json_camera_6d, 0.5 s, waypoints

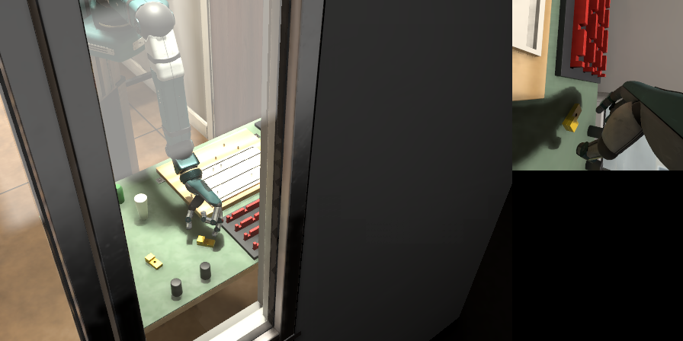R -150 164 1665, -22 97 3, 94 22 -24, 40, tips 15 9 124, 15 84 125, 6 44 74. Base. Camera 1257, 1 -75 -66
{"arm": {"position": [-0.150, 0.164, 1.665], "rotation": [0.243, 0.028, 0.970, 0.944, 0.224, -0.243], "gripper": 0.040, "thumb": [0.015, 0.009, 0.124], "index": [0.015, 0.084, 0.125], "middle": [0.006, 0.044, 0.074]}, "base": [0.000, 0.000, 0.000]}

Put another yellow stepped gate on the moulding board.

{"arm": {"position": [-0.140, 0.194, 1.689], "rotation": [0.225, 0.039, 0.974, 0.951, 0.208, -0.228], "gripper": 0.040, "thumb": [0.015, 0.008, 0.124], "index": [0.015, 0.084, 0.125], "middle": [0.006, 0.044, 0.074]}, "base": [0.000, 0.000, 0.000]}
